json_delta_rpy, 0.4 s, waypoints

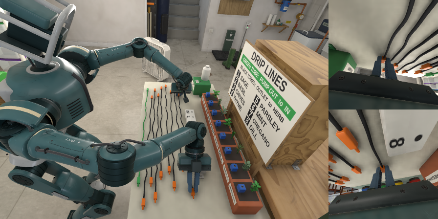R 569 -267 818, 1 -58 -82, 100 1 0, 11. L 561 319 817, -1 57 -82, -100 -3 0, 12. Base. Camera 429 -582 1435, 4 77 -64, 100 -1 6

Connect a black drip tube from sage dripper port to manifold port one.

{"right": {"position": {"x": 0.4, "y": 2.6, "z": 19.6}, "rotation": {"roll": 1.5, "pitch": -0.7, "yaw": -0.8}, "grip": 0.00}, "left": {"position": {"x": 0.5, "y": -3.2, "z": 18.5}, "rotation": {"roll": -1.0, "pitch": -0.7, "yaw": 0.7}, "grip": 0.00}, "base": {"forward": -0.3, "left": 0.2, "turn_left": 0.0}}
